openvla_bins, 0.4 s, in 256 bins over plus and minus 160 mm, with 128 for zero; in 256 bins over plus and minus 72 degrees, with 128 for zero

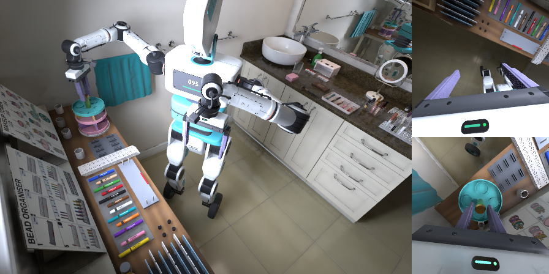R -632 -214 1220, -10 73 68, -15 66 -73, 40. L -10 41 846, -10 72 68, -92 -34 22, 128. Base. Camera 961, 10 -72 -68

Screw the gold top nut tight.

128 128 128 128 128 128 0 128 128 128 128 128 128 255 128 128 128
